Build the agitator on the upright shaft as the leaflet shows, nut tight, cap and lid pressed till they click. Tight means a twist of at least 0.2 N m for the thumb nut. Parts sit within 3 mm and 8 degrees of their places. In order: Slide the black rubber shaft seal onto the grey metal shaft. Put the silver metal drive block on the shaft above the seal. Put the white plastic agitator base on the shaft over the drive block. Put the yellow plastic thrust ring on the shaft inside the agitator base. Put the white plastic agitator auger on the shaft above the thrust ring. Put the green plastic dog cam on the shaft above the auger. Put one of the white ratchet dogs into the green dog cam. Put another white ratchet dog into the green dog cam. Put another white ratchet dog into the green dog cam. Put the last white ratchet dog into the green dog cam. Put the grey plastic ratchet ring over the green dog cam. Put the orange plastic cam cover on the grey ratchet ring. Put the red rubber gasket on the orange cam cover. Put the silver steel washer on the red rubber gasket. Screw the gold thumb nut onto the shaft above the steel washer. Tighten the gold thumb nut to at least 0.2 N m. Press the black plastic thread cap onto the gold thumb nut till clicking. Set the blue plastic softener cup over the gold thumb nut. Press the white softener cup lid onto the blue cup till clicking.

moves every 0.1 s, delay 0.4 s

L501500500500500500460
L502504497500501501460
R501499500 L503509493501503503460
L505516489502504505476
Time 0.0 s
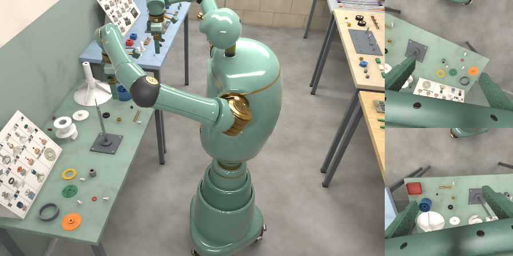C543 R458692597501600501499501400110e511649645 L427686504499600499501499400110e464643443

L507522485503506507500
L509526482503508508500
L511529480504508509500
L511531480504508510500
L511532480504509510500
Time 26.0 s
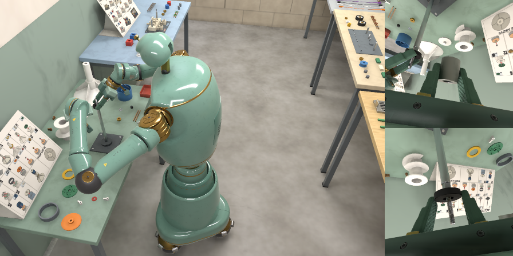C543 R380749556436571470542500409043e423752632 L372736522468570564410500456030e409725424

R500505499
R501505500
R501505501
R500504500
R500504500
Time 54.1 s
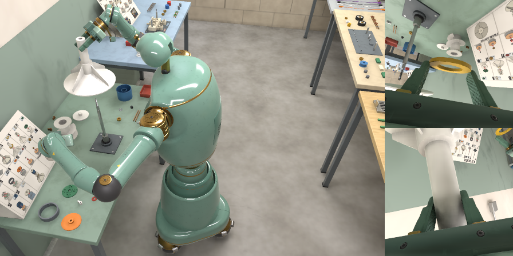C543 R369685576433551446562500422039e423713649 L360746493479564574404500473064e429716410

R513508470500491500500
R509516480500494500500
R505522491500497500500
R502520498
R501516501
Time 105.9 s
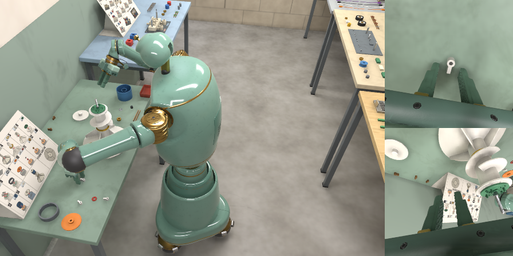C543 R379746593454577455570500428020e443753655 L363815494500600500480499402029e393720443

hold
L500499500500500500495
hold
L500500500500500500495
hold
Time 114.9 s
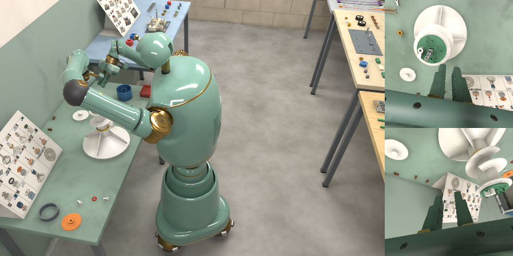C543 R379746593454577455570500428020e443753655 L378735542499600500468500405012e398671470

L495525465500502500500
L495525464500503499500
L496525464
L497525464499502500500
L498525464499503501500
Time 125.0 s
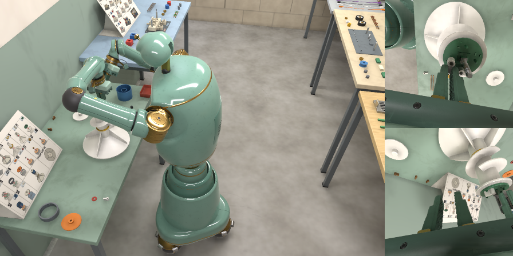C543 R379746593454577455570500428020e444753655 L389750559499600501405499530005e389687488

L502500498500503500500
hold
L501499499500501500500
hold
hold
L500500500
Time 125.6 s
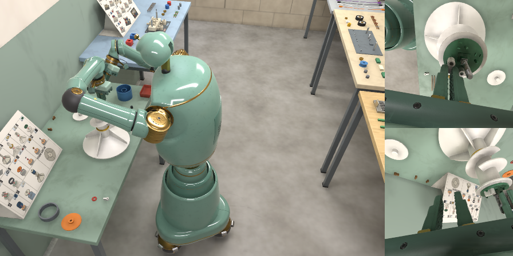C543 R379746593454577455570500428020e444753655 L389749559499600501406499533005e389687487

L500501500
hold
L501502499
L501502500
L500502500
L500502500
L500502499
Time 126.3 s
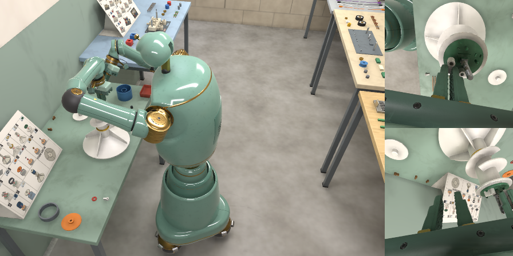C543 R379746593454577455570500428020e444753655 L389750559499600501406499533005e389687487

L500502499
L500502500
hold
L501502500
hold
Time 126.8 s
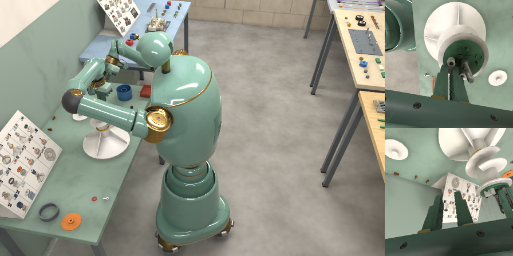C543 R379746593454577455570500428020e444753655 L389751558499600501406499533005e388688487

hold
L501501500500501500500
L502501500500502500500
L502501500500502499500
hold
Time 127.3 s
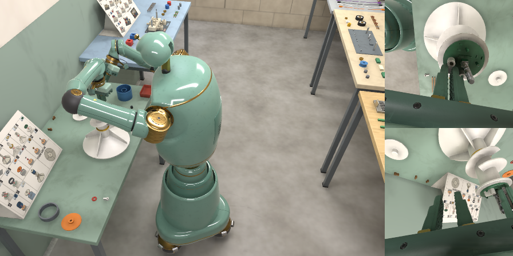C543 R379746593454577455570500428020e444753655 L389751558499600501406499533005e388688487

hold
L501500499
hold
hold
hold
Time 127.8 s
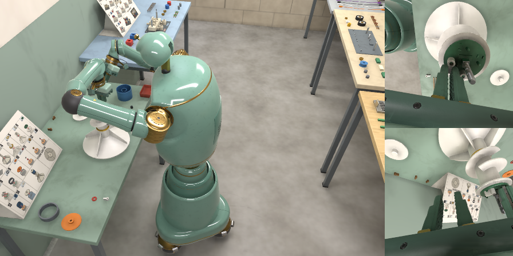C543 R379746593454577455570500428020e444753655 L389752558500600501407500535005e388689487

L501500500
L501501500
hold
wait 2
L500499500500500500514
L500499500500500500507
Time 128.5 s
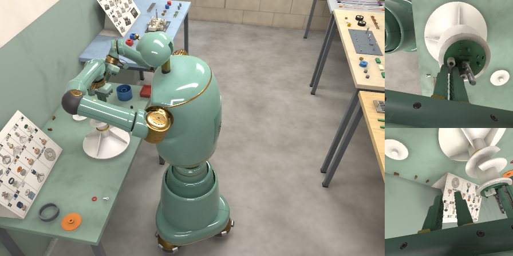C543 R379746593454577455570500428020e444753655 L389752558500600501407500535005e388689487

hold
hold
hold
hold
L501496499
L501488499
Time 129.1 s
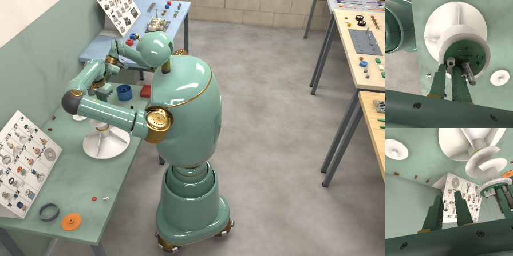C543 R379746593454577455570500428020e444753655 L389752558500600501407500536012e388689487

L501477500
L500468500
L497467495500498500500
L492471484500494500500
L486480473500490500500
L481492464500486500500
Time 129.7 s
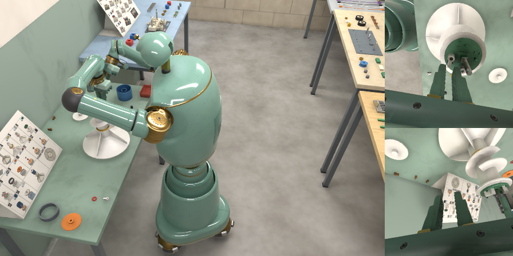C543 R379746593454577455570500428020e444753655 L389745558500600501407500536012e389686487

L480500460499484500500
L481504461499484500500
L489508464500484500500
L500514469500483500500
L507518472499483500500
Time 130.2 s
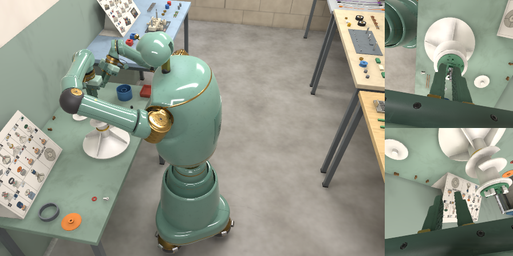C543 R379746593454577455570500428020e444753655 L382735545500600501402499518012e393679476

L508519473499483500500
L508519473500483500500
L509519473500484500500
L509519474499484500500
L508519475499483500500
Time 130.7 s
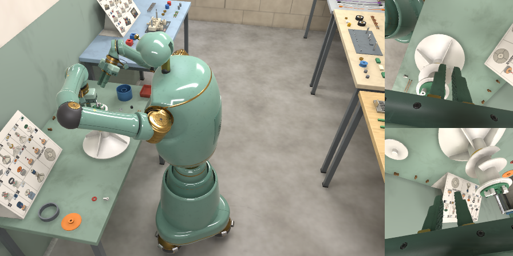C543 R379746593454577455570500428020e444753655 L381743526499600501401499483012e396681456

L507519474500483500500
L508519472500483499500
L509519472500483499500
L509520474500484500500
L508520474500484500500
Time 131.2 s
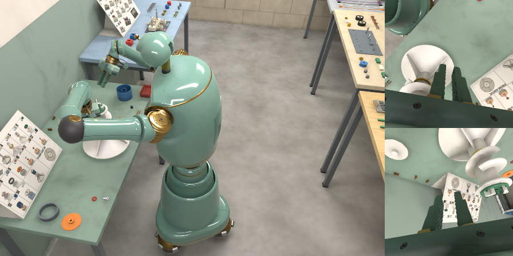C543 R379746593454577455570500428020e444753655 L385754511499600500412499452012e400685442

L507520473499483500500
L507520474499483500500
L509519475500483500500
L509521475500483500500e517524477
L507524476499484500500e516529479
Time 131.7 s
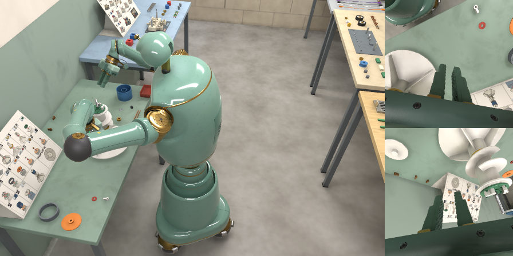C543 R379746593454577455570500428020e444753655 L389764498499600500430500429012e406691431

L505527477499484500500e516527483
L504527477500483500500e518523484
L505527476500483500500e520521485
L506528477500483500500e520520487
L506528478500484501500e519515490
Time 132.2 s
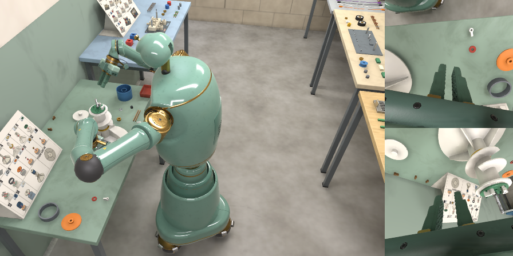C543 R379746592454577455570500428020e443753655 L393777484499600500456499410012e415703419

L507527479500484501500e519514490
L505524482500486500500e515512493
L503521485499489500500
L502518490499493500500
L501517496500497500500
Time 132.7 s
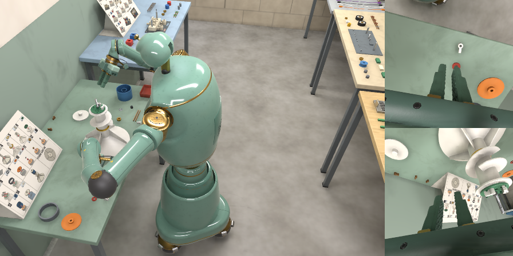C543 R379746592454577455570500428020e443753655 L396794471499600500490500400012e428715410

L500515499
L501512500
L501509500
L500507500
L500505500
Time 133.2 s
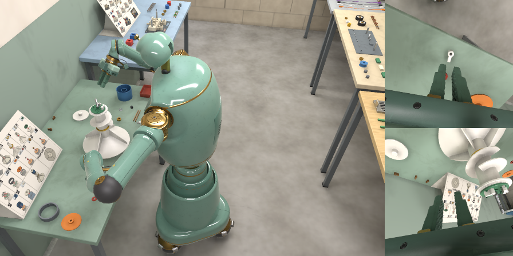C543 R379746593454577455570500428020e444753655 L397805467500600499502499400012e429718410

hold
hold
hold
L500502499500500500504
L500504499
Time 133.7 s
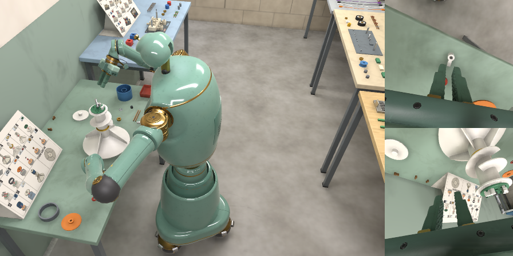C543 R379746592454577455570500428020e444753655 L397809467500600499502499400012e427719411

L500506500
L501508501
L501508501500501501500
L500507500
L499506499
L499505499
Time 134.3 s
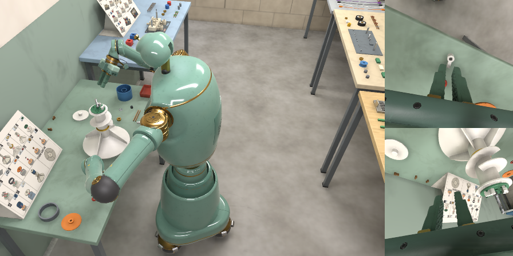C543 R379746593454577455570500428020e444753655 L397811466500600499502499400012e426720411

L500504500500501500500
L501503500
hold
hold
hold
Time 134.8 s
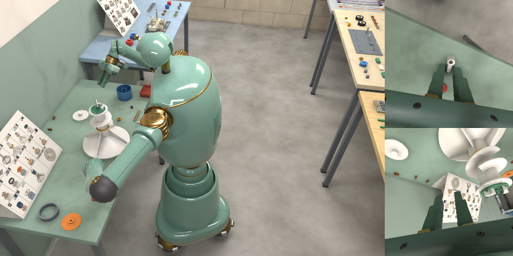C543 R379746592454577455570500428020e444753655 L397815466499600499500499400016e424721412

hold
hold
L500499501
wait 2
L500500500
hold
L500500500500500500495
hold
L500499500500500500497
hold
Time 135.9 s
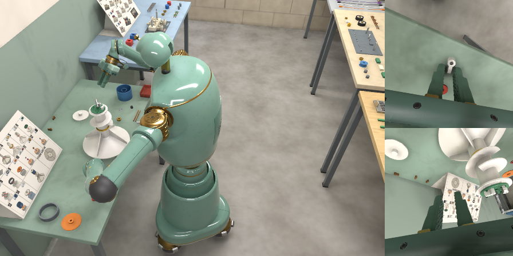C543 R379746592454577455570500428020e444753655 L397815466499600499500499400016e424721412

L500500500500500500497
hold
L501500500
hold
hold
